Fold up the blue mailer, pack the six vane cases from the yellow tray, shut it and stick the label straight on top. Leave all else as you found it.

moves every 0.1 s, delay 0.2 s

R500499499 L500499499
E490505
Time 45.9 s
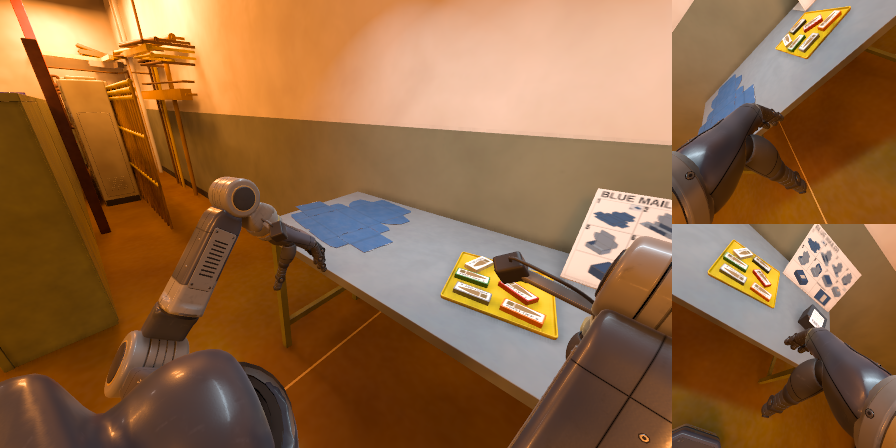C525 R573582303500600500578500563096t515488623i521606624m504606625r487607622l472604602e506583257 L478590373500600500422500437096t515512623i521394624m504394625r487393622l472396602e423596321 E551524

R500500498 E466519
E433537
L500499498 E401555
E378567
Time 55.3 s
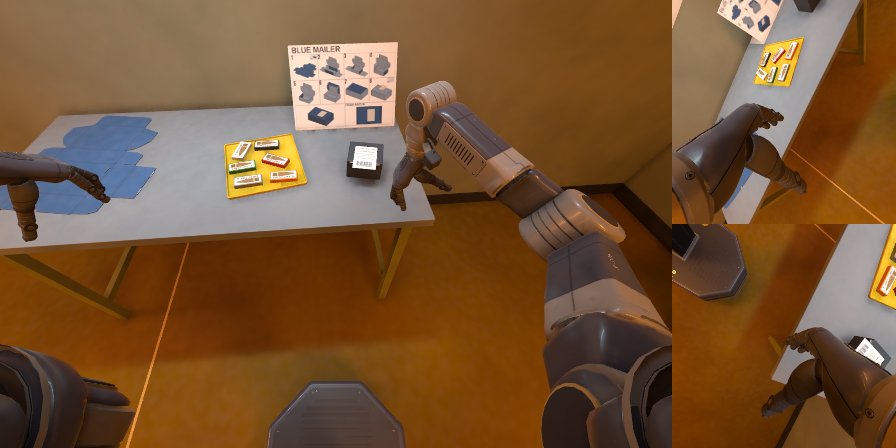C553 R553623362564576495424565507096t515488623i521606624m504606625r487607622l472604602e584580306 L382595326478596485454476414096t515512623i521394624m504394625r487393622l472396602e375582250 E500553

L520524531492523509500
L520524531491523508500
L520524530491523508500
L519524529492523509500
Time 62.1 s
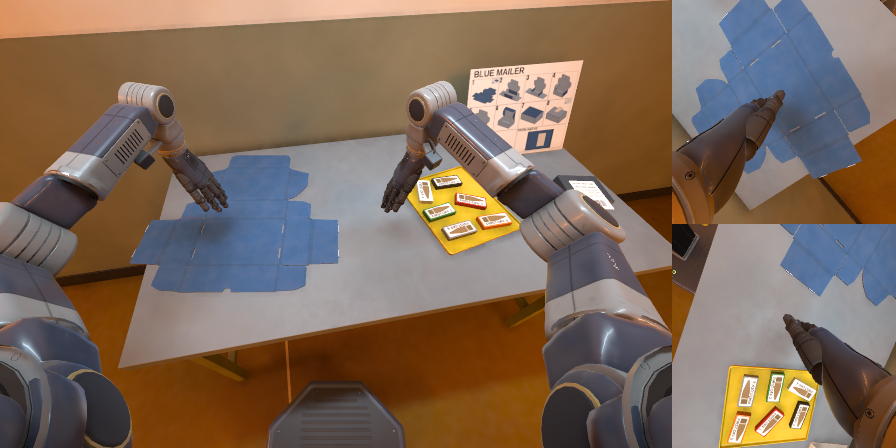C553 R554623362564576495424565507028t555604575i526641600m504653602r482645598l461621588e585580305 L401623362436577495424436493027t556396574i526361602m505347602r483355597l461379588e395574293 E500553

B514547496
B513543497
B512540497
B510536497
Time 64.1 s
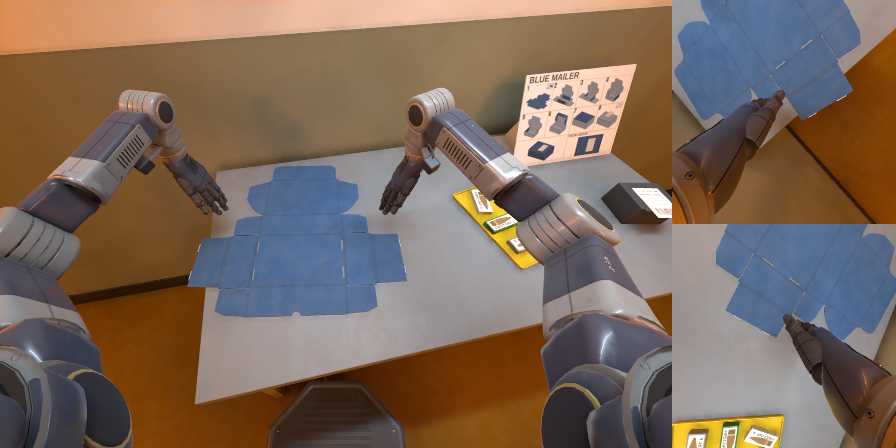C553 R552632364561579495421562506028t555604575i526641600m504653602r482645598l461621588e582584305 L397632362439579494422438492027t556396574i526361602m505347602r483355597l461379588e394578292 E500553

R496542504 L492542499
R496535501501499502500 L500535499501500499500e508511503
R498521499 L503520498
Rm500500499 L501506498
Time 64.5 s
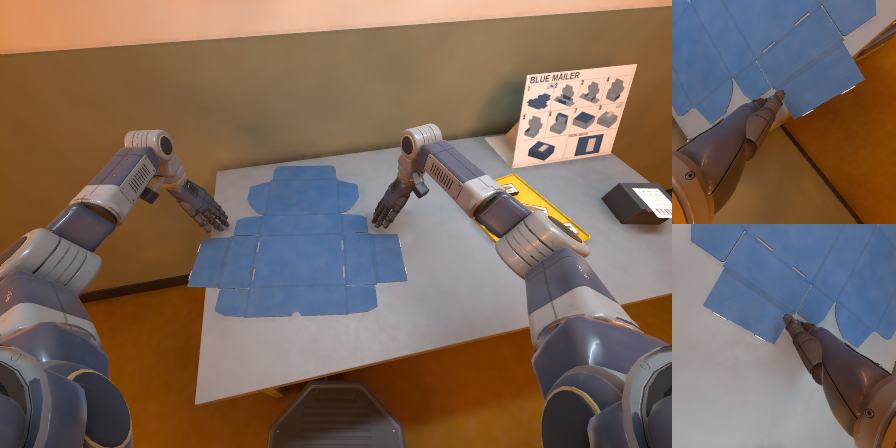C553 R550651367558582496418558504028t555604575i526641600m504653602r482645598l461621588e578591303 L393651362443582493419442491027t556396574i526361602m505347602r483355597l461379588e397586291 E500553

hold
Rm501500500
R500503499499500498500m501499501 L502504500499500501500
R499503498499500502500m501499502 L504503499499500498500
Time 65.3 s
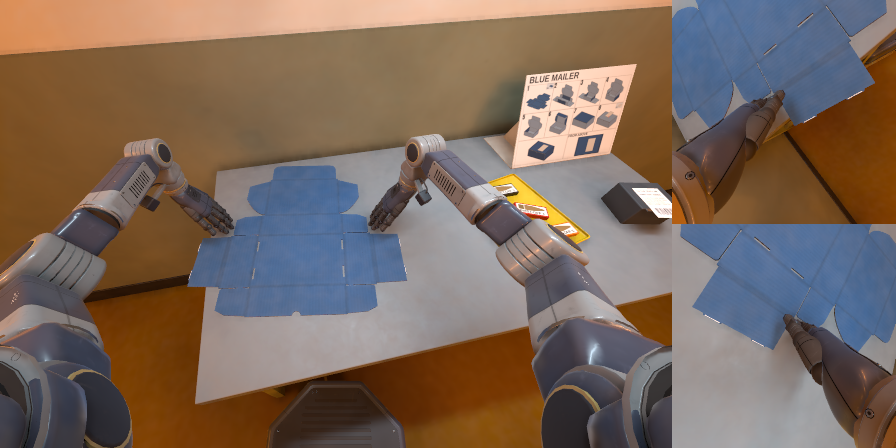C553 R549653367549587497413549505027t555604575i526641600m505652604r482645598l461621588e580593302 L395653362451587494414451490027t556396574i526361602m505348603r483355597l461379588e397587290 E500553

R512499493m500503497 L517499494m500497497
R518500492m501503497 L521500493
R519500493m501503496 L523500492
R519500493 L523500492m502495495
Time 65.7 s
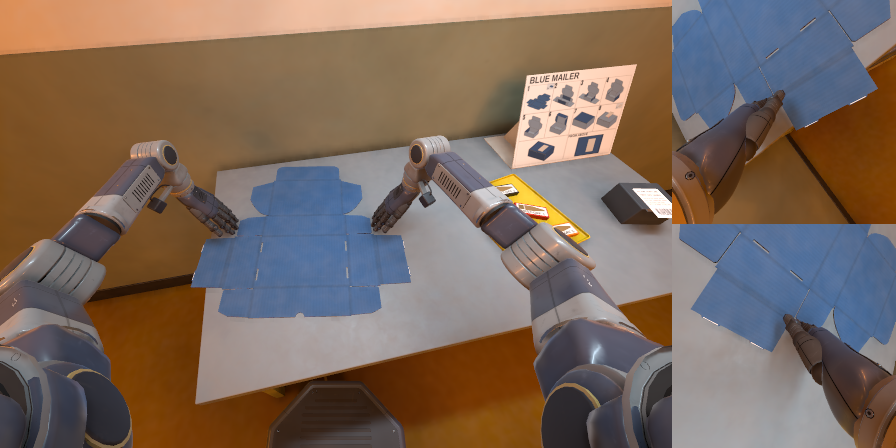C553 R553653365550587497414550505027t555604575i526641600m504652604r482645598l461621588e583594300 L401653361451587495414451489025t556396574i526361602m503351607r483355597l461379588e396589289 E500553

R519500493m501502497 L522500492m503494494
R519500493m502504496 L522501492m503494493
R518499493m502503497 L522501492m504493491
R518499493m502503496 L522501492m504491489
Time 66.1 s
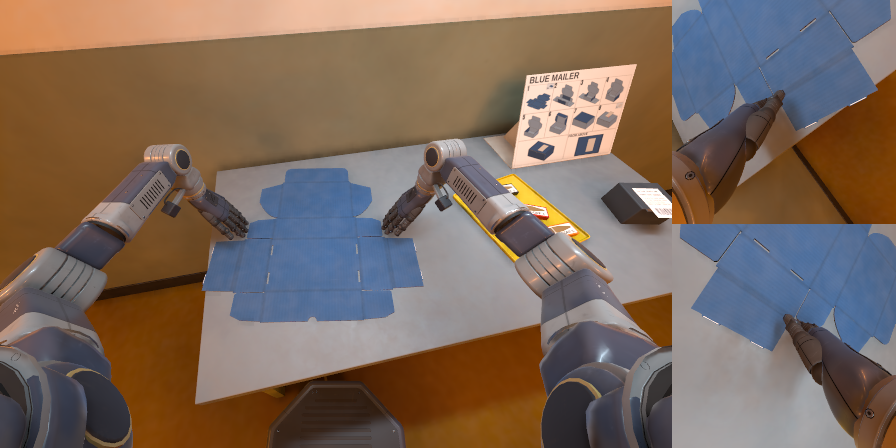C553 R561653363550587497414550505028t555604575i526641600m504653603r482645598l461621588e588595296 L410653358451587495414450489025t556396574i526361602m503352608r483355597l461379588e396592287 E500553

R518499494m501503495 L521499493498501501500m504490487
R515498497499499498500m500503495 L514490495498501507500m505490487e502491509
R510495499499499494500m500504496 L508479498498501514500m504491487
R502489500500500488500m500504496 L512469500497501519500m502492488
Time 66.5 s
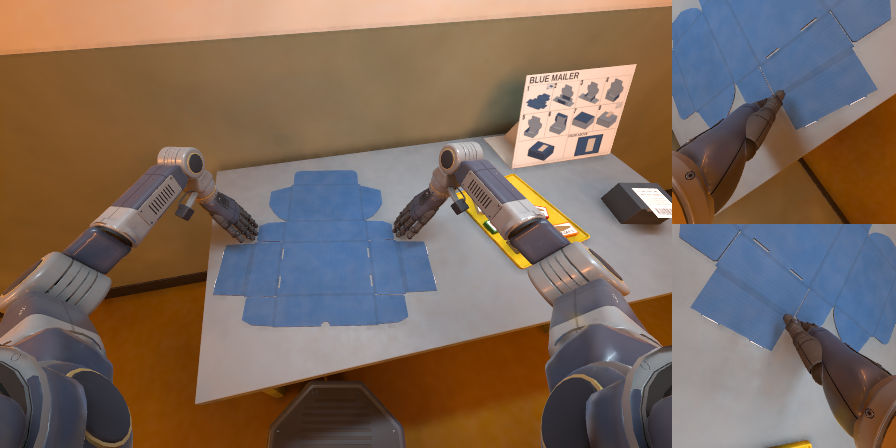C553 R569653361551586497414551505028t555604575i526641600m505653602r482645598l461621588e592596293 L416651356447585494416447489026t556396574i526361602m505349605r483355597l461379588e397592287 E500553

R496485500500500483500 L522466501497500521500m500493489
R492486500499500481500m499498502e485483520 L536476501498500515500m498498496
R490489500499500481500m499497503 L547490501m497500500
R493494499499500488500m499497503 L551497500m498501501
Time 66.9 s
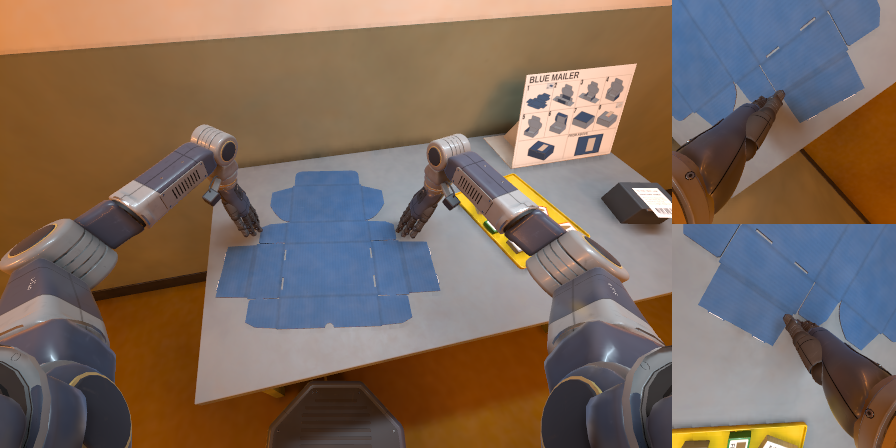C553 R568647361569572497428569504030t555604575i526641600m505656599r482645598l461621588e588591298 L425639356427568491433426492029t556396574i526360602m507343598r483355597l461379588e403583298 E500553

L551499500m499500500
Rm500499502l500499500 L552499501e534497519
R502501499m500498503 L551500501e535496517
R502501499500500499500 L540508500e530501511
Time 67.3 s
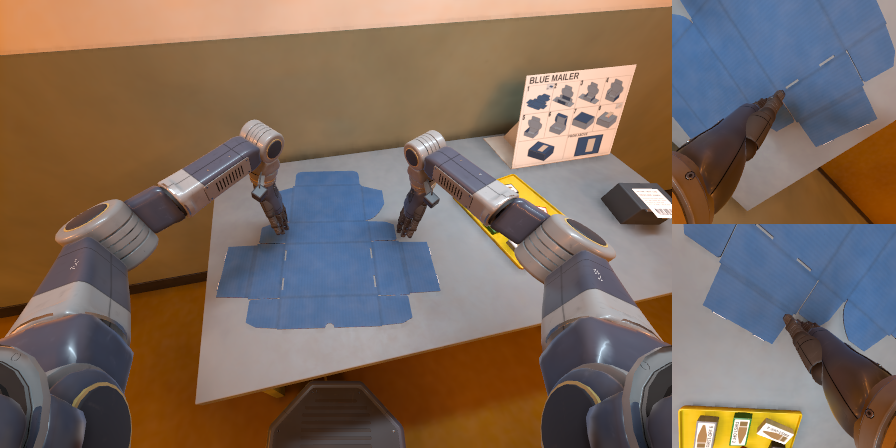C553 R567645361576565496435576503029t555604575i526641600m504654600r482645598l461621588e586589301 L448638357426567491434426492028t556396574i526360602m505346602r483355597l461379588e417583306 E500553

Rl499504495 L527518500
Rm500497503 L512520499i500497496
Rm500497504 L503517499
L499510499
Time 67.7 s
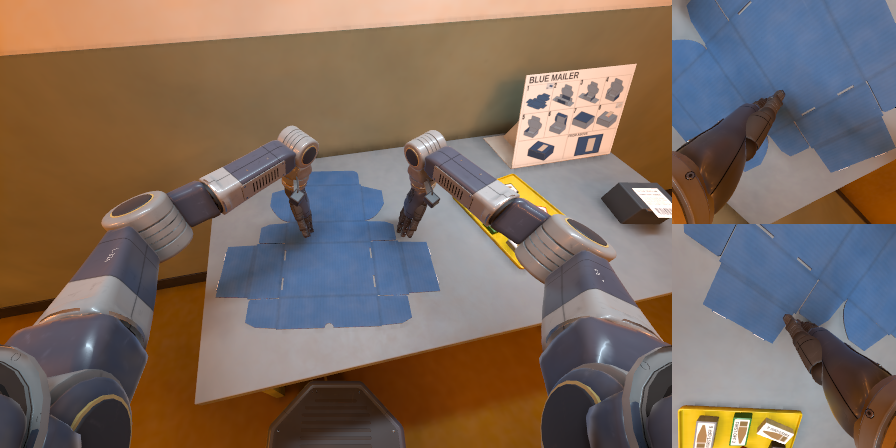C553 R567645361576565496435576503029t555604575i526641600m504654601r482645598l461620589e585589301 L460644357426567491434426492028t556396574i526360602m505346601r483355597l461379588e427585309 E500553

Rm500497503 Lm499500500
Rm500497503
hold
R500501500m500498502
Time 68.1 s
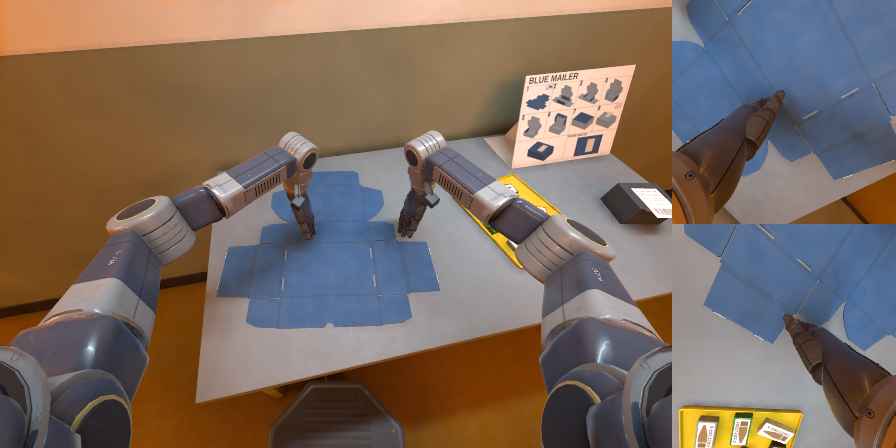C553 R567645362576565496435576504028t555604575i526641600m504653602r482645598l461621588e585589302 L461646358428569492432428492027t556396574i526360602m505347603r483355597l461379588e426586309 E500553

R493501498 L499506498m498499497
R486502496 L499508498
R490505496500500503500 Lm498498496
R498508498500500508500m502502498 L498507499m498497495
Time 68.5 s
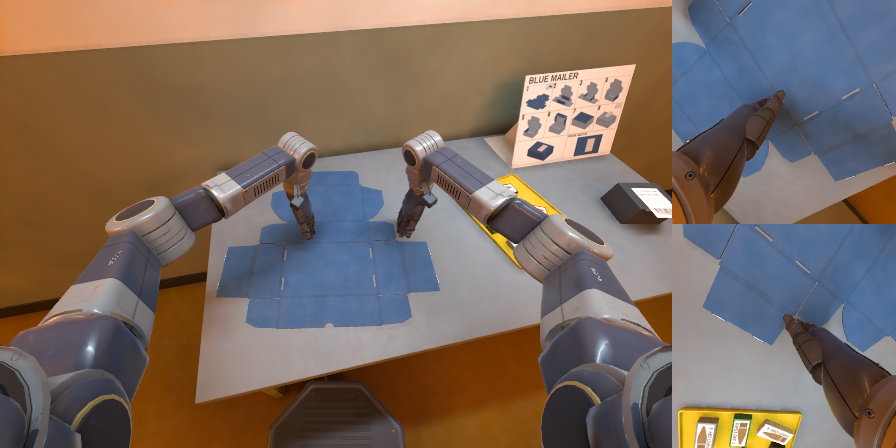C553 R564645361576565496435576504026t555604575i526641600m503649606r482645598l461621588e584589302 L461646358429570492431428491026t556396574i526360602m505349605r483355597l461379588e426587309 E500553

R503510500500500509500m502503497 Lm498497495
R504510499500500509500 Lm497496494
R503511499500500509500 Lm497495492
R503511499499500509500m501506494 Lm497494490
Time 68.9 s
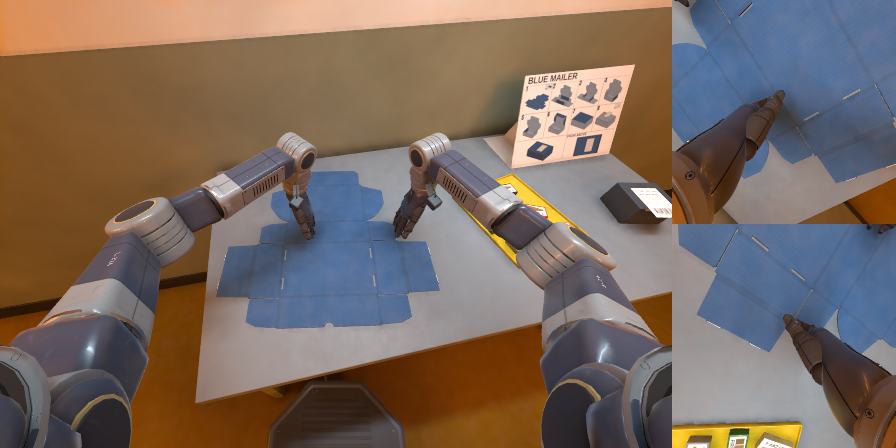C553 R564648361567575497426567505025t555604574i526641600m504647609r482645598l461621588e587592299 L461646359429570492430429491026t556396574i526360602m505349605r483355597l461379588e426587309 E500553

R503512499499499509500 Lm497493489l500501500
R503512499500499509500m501508492 Lm497493488
R502512499500499509500m501509491 Lm497492487
R501512499499499508500m501510490 Lm496492486l499496495
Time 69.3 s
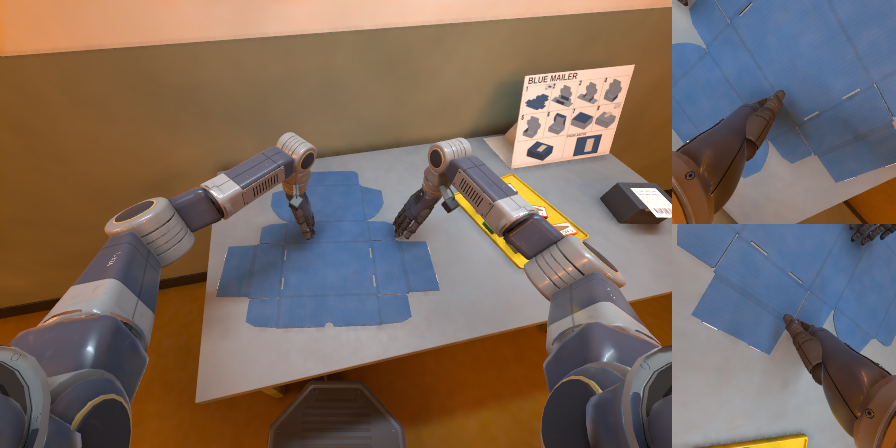C553 R566652361554584498416554506025t555604574i526641600m505646609r482645598l461621588e590596295 L460646359429570492430429491027t556396574i526360602m505347603r483355597l461381590e426587309 E500553

R501512499499500508500m501510489 Lm496491485
R500512499500499509500m501511487 Lm496492489
R500512499500499509500m500512485
R500512499500499508500m500513483
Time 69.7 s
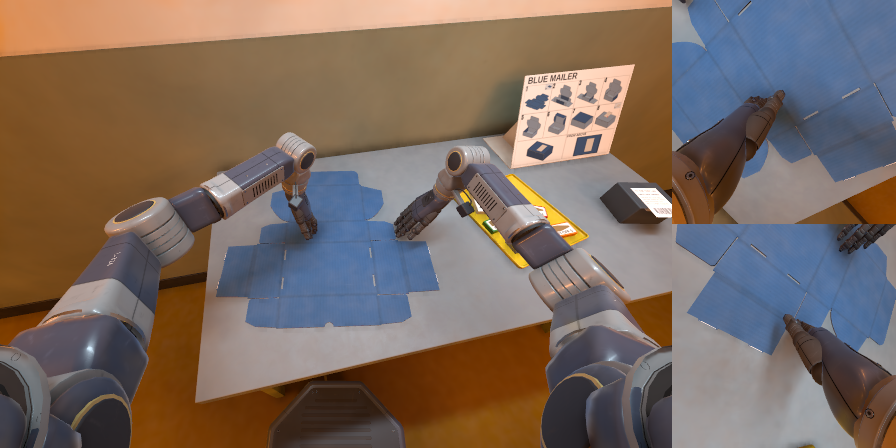C553 R568655361541591498409541506025t555604574i526642600m505647609r482645598l461621588e592599291 L460647359429570492431428492027t556396574i526360602m505347599r483355597l461380588e425587309 E500553

R499512499500499508500m500513482 Lm496492492
R498511499499499509500m500513483
R498511499499499509500i501503496m500513482e500502499 Lm496492492
R497509500500499508500
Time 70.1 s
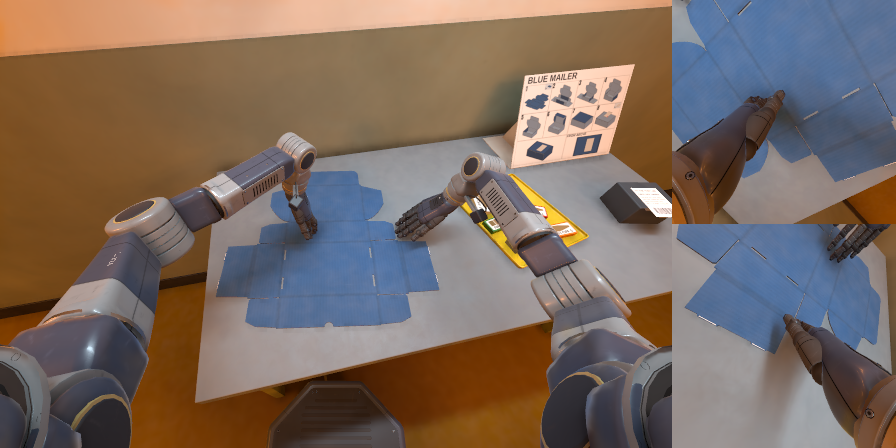C553 R570659361527596499404527506027t555604574i526642600m504651606r482645598l461621588e592601289 L460646359429570492431428492027t556396574i526360602m505348600r483355597l461379588e425587309 E500553

R492501500500499505500m501510484
R488490500i500503496m500505491 Lm495490488
R485483499m500503494
R485478499500500498500m500501496 Lm494493491
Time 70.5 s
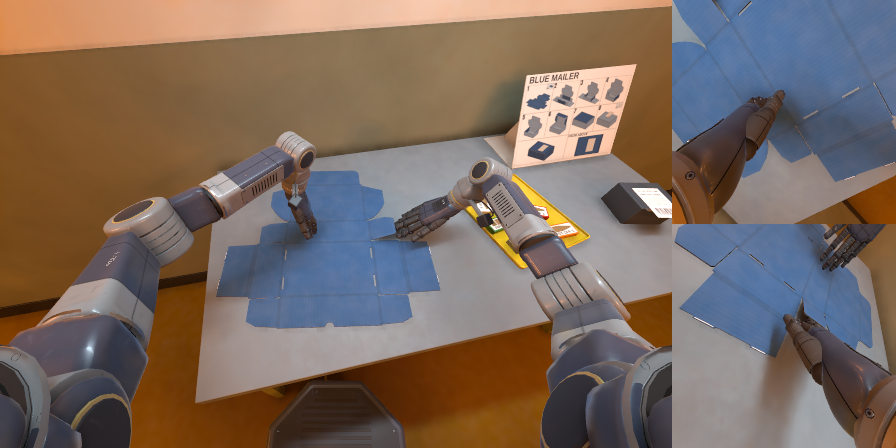C553 R567660360519598499402519505033t555604574i527642599m505662591r482645598l461621588e593601288 L460646358429570492430429492028t556396574i526360602m505346600r483355597l461379588e425587309 E500553

R481474499500500496500i500502498m500501498 Lm497497495
R475473499500500495500m500500499 Lm497498497
R469477499500500494500i500502497m500500499 Lm498500500
R464484499499500493500i500502497m500499499l500499500
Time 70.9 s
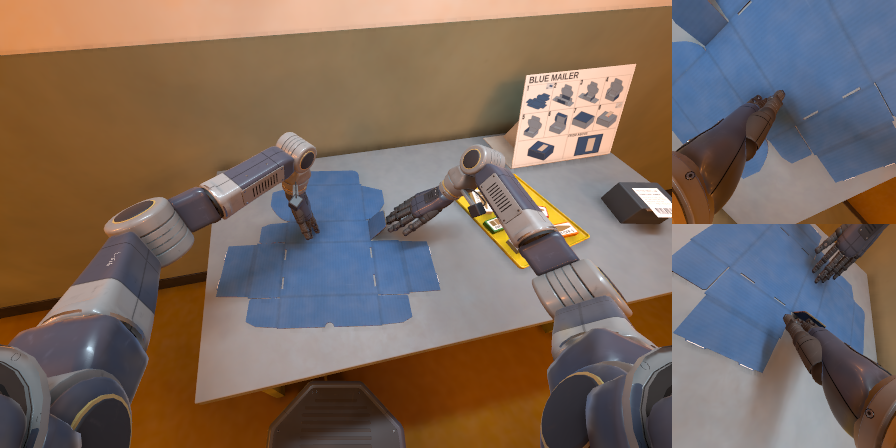C553 R558649360524597499403524505032t555604574i527643597m504660594r482645598l460621588e592599290 L460646358429570492431428492031t556396574i526360601m503340593r483355597l461379588e425587309 E500553

R461494499499500492500i500501499m500500497e485491517 Lm498502503
R462503499500500493500i500499501 Lm499502503
R467515499500500495500m500502495l499504495 Lm499503503
R474520499i500499501m501501496 L499502497m499503504
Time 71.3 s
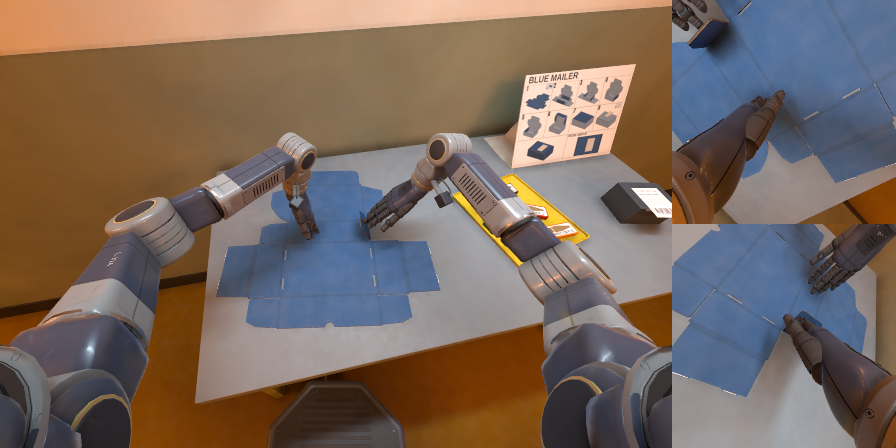C553 R543646359535594498407535505032t555604574i527645596m504657596r482645598l461618591e586597296 L461647358429570492431429492030t556396574i526360601m503341595r483355597l461379588e426587309 E500553

R492497499500500498500m501500499 L499487490i501497496m500504505
R510467500500500498500m500499501 L500472481499500505500m501506507
R518453497500500498500m500498503 L502475465m502504505e484496496
R519454492500500497500m499497505e514479504 L502490451m502502502e480506490
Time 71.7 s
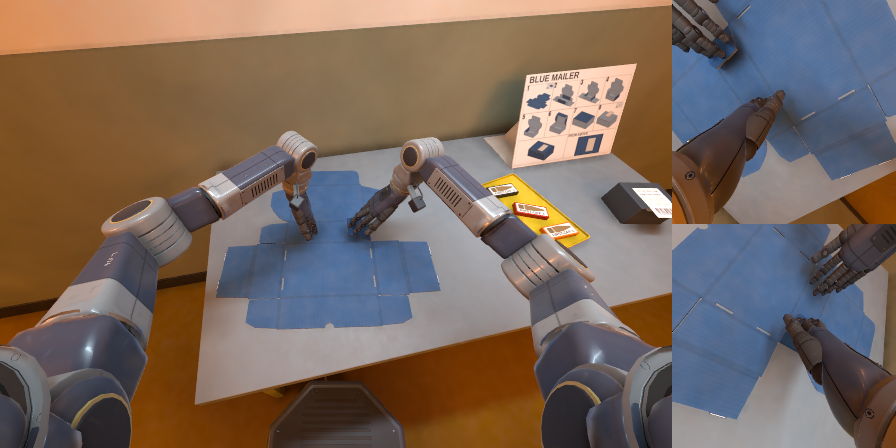C553 R539644359539592498408539505031t555604574i526644597m505657594r482645598l461621588e584595297 L461641353427568492432427492028t556396574i526360601m502345600r483355597l461379588e424585307 E500553

R522466480500500493500m500497506 L501498445e481513486
R525480467499500490500m500498505 L501499446m501500500e481507488
R526489461499500489500m500497504 L502500447e481494493
R527491459499500488500m500499502e524494482 L502500446e483488496
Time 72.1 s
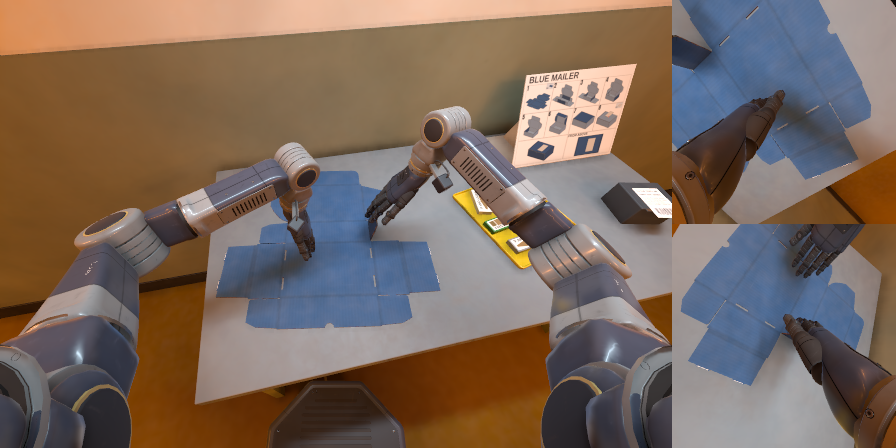C553 R549629351547588498412547505030t555604574i527644597m505655600r482645598l460621588e593590296 L462638332426567492433426492027t556396574i527360601m504347602r483355597l461379588e414588302 E500553

R527491458499500488500e530481483 L502499446e485486497
R526493458498501489500e532470483 L501501447e489486499
R524498457498501489500e530465482 L501509457e494490500
R521504455499500489500e525472480 L500518469e498501498
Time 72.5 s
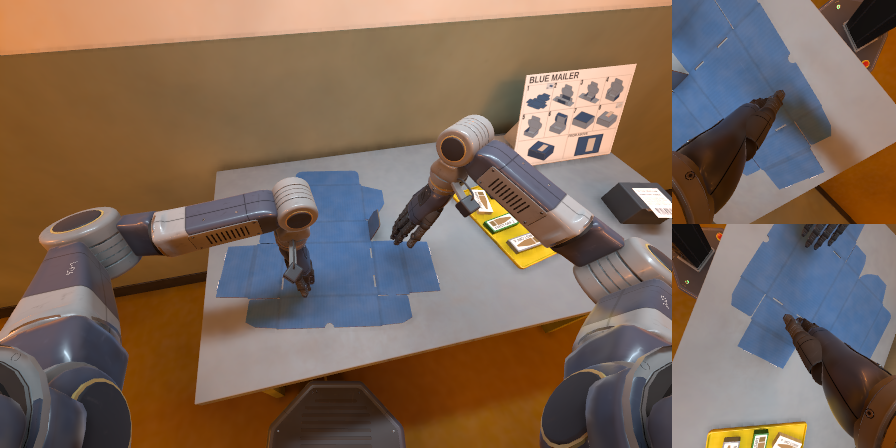C553 R561624333562579497422562505030t555604574i526644597m505654601r482645598l460621588e605583287 L463638309426567492434426492028t556396574i527360601m505347602r483355597l460379588e407583301 E500553

R516514455499500490500e517489480 L500520484
R511522457499501492500 L499518495
R507528462499501494500 L499510499
R503532467499500495500
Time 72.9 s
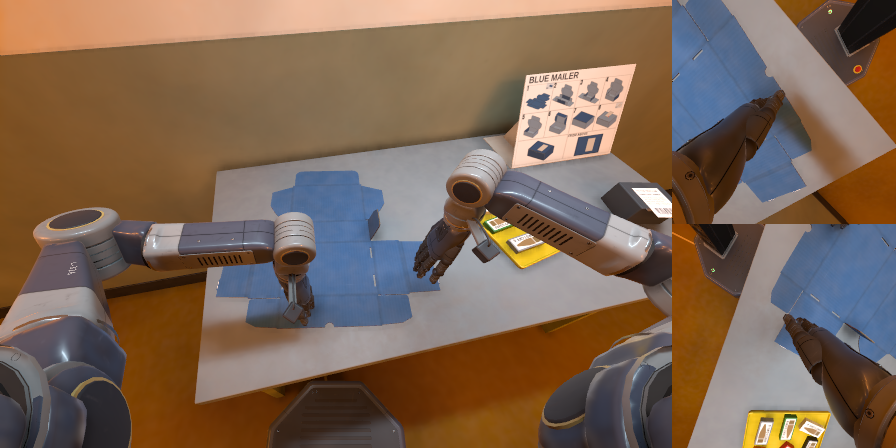C553 R569630314573568497432573504030t555604574i526644597m505654602r482645598l460621588e614577278 L463645301427567492433426492027t556396574i527360601m505348603r483355597l460379588e406584300 E500553

R499534479499500497500
R496533491 L499505500
R497520498500500500500 Lm499498498
R499506499 Lm499497497
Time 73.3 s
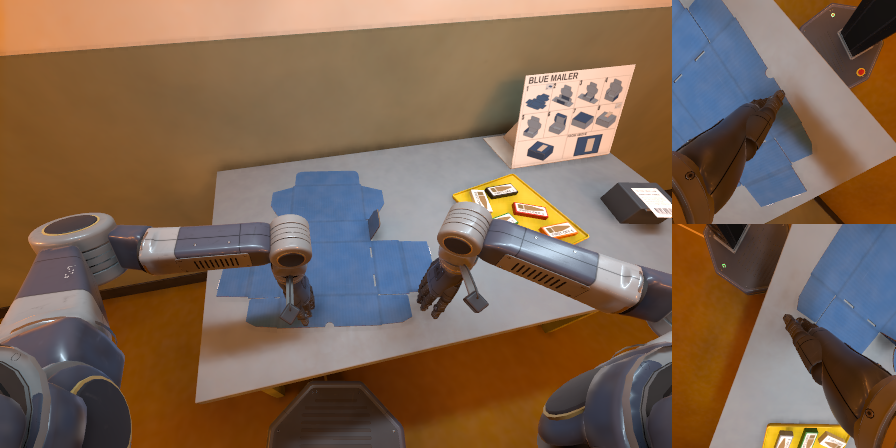C553 R570644305576564495436576504030t555604574i527644597m505654602r482645598l460621588e614584274 L463646302429569492431428491027t556396574i527360601m505349604r483355597l460379588e405585300 E500553

hold
Rm499501499 Lm498496495
R498501500 Lm499495495
R490501500499500498500 L499505500m498495494
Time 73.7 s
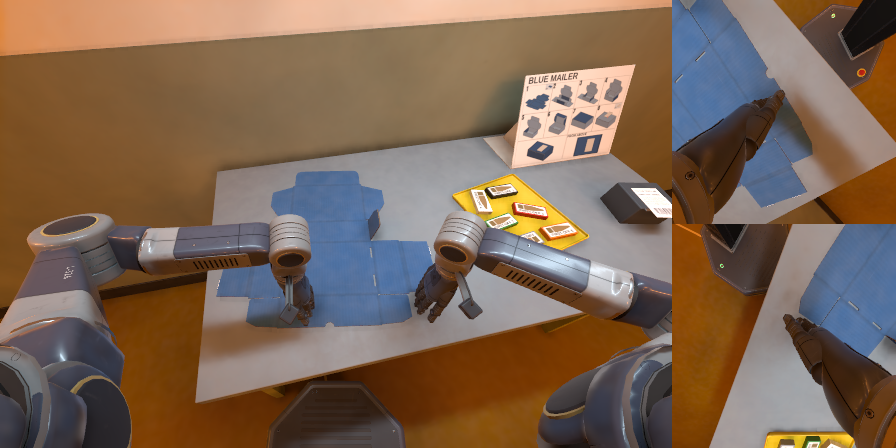C553 R569645305575565496435576504029t555604574i527644597m505653603r482645598l460621588e614585273 L463646302429570492431428491027t556396574i527360601m505349605r483355597l460379588e405585300 E500553

R484502500499500499500 L499506500m498494494
R488504500500500503500 Lm498495494l500501500
R498507500500500506500 Lm498494493
R503509499500500508500m499508492 L500506499
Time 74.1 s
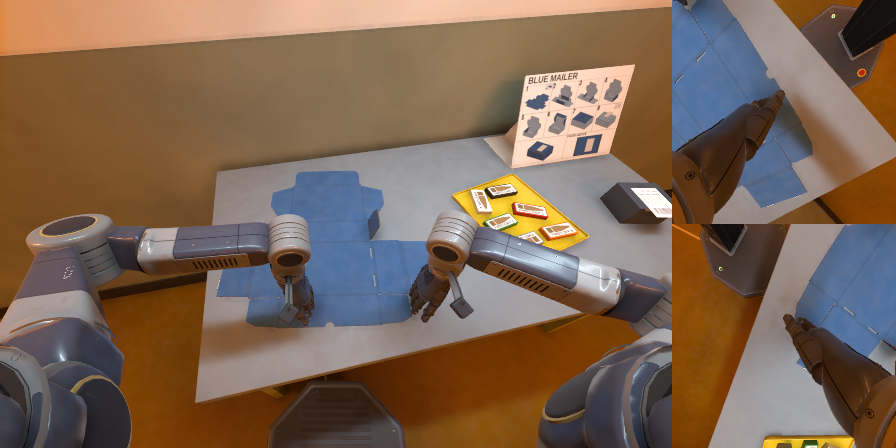C553 R565646305574567496433574504027t555604574i527644597m505648608r482645598l460621588e613587275 L463646302429570492430429491027t556396574i527360601m505349605r483355597l461379588e405585299 E500553

R504510499500500509500m499509490 Ll499496495
R503511500500499509500m499511488
R502511500500499508500m499512486
R502511500499500508500m499513485
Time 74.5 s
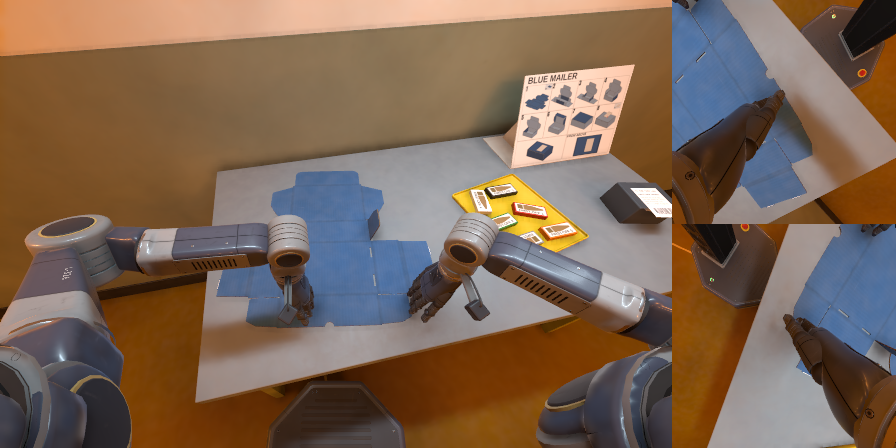C553 R566649305563578497422563505026t555604574i527644597m505646610r482645598l460621588e616588265 L463646302429570492430429491026t556396574i527360601m504349606r483355597l461380589e404585300 E500553

R501511500499500508500m499514482e504502484 Lm499493491
R500511500500499508500
R500511500500499508500m498514481 Lm499492490
R499511500499499508500m498514481 Lm499490488
